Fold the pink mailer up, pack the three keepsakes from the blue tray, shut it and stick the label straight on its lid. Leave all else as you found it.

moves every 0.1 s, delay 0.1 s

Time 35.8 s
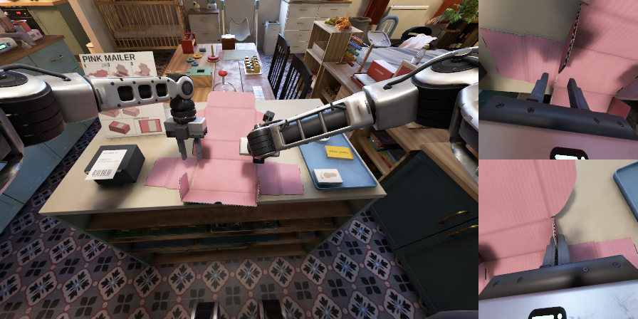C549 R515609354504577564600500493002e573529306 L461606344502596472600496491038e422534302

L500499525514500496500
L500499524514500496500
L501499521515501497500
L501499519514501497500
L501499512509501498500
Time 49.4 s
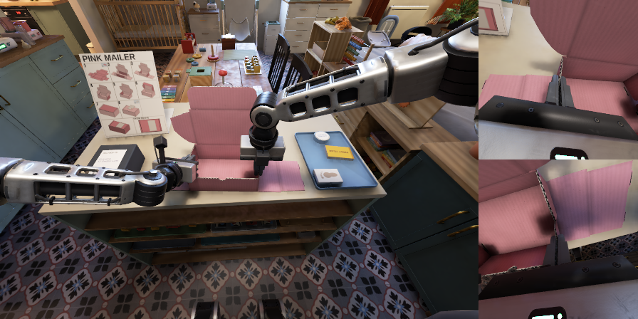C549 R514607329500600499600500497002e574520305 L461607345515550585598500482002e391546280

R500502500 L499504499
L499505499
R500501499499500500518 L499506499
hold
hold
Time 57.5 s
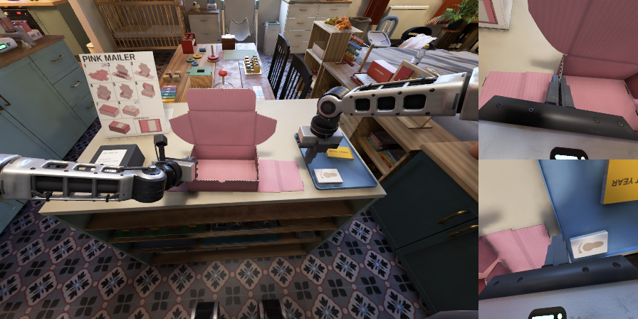C549 R557611344500600500600500497000e598524294 L460608344514556582599499483002e391545281

R483471493501499500512
R472469489e494479501
R463477485501500500507
R456486483
R454492482501500500510
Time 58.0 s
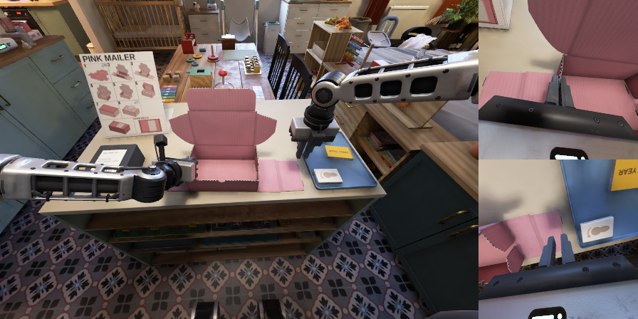C549 R547600339500600502600500498017e596517294 L460608344514556582599499483002e391545281

R453494482
R453494482e471492513
R456497483501500500500
R461502485
R471512490
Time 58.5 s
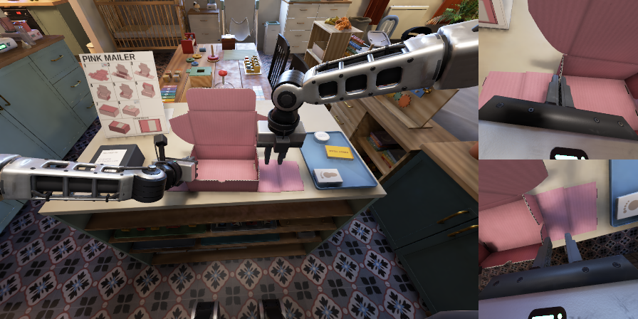C549 R522596330500600503600500498027e583513301 L460608344514556582599499483002e391545281

R481521496501500500500
R490524499
R496521501501499501500
R500513502
hold
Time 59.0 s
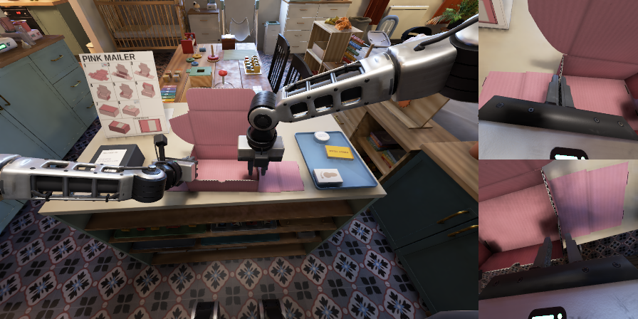C549 R513606327500600505600500498027e574519305 L460608344514556582599499483002e391545281

hold
R500499500500500500474
hold
hold
hold
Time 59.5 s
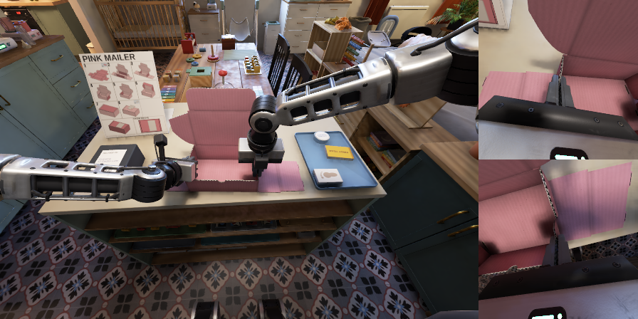C549 R513607327500600505600500499003e574519305 L460608344514556582599499483002e391545281

hold
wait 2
R499501503497501500500
R499502504494501500500e495504502
R499503505492500500500e495505502
R499503505492500501500e496507502
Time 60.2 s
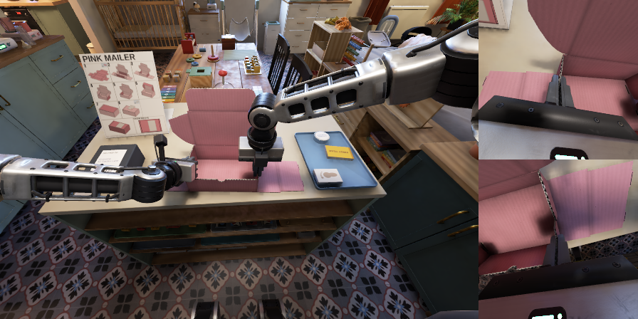C549 R513607328501600499600499499002e574520305 L460608344514556582599499483002e391545281

L501507498499500500500
L501507497500500500500
L501508497
R499500501499500500500 L501509497
L501510498
hold
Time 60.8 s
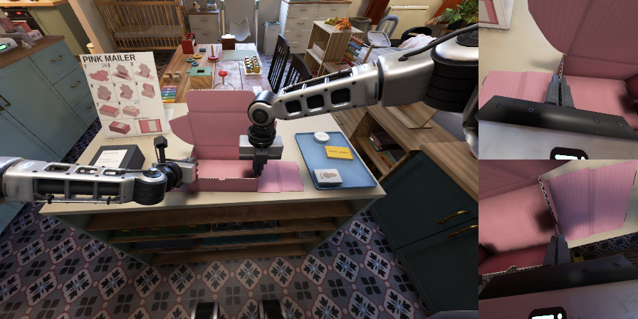C549 R513608329500600494600500499002e573522306 L460609344514555583599499484002e391546281

hold
R499500501499501500518
hold
hold
hold
R502492502
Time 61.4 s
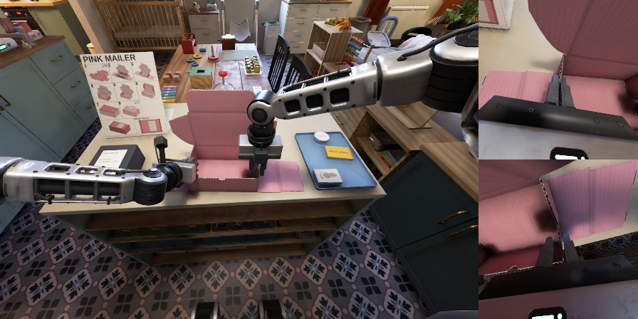C549 R513608329500600493600500498020e573522306 L460609344514554583599499484002e391546281

R505476503
R515470508501500500500
R529478514
R540489518501500500503e527493489
R545498520501500500500e529496487
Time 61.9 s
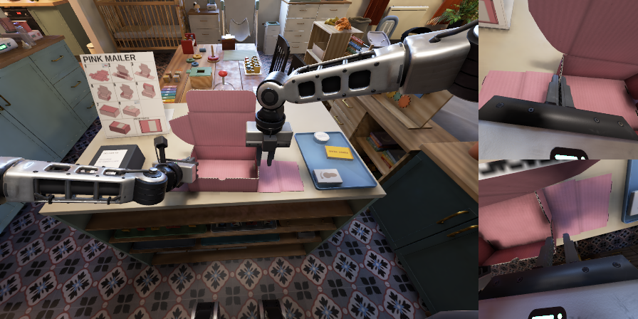C549 R520598332500600494600500498020e579518303 L460609344514554583599499484002e391546281

R546504518501500500486
R545509516501500500500
R543513513502500500488
R540514512
R534516509501500499500
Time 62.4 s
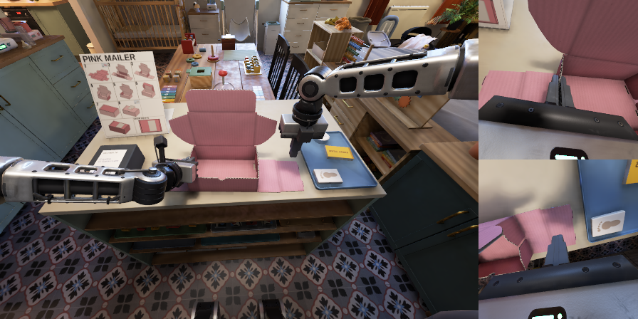C549 R543600341499600497600501498000e593519297 L460608344514555583599499484002e391546281

R526520508502500499500e509508495
R518522506e504507498
R511520505502500500500
R506515504
hold
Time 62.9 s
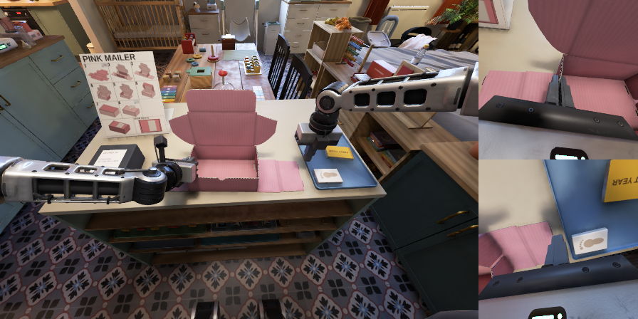C549 R556609344500600500600500498000e598524294 L460608344514555583599499484002e391546281

R500502501
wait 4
R500501501
hold
hold
R500501501
hold
R500502501
R498511501
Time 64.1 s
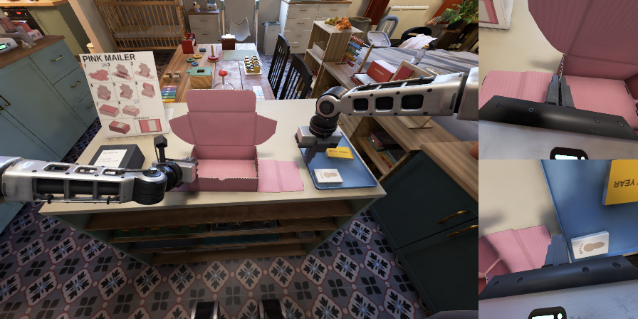C549 R557611344500600500600500498000e598525295 L460608344514555583599499484002e391546281

R497519500
R497520500
R497516500
R497511501
R496507501
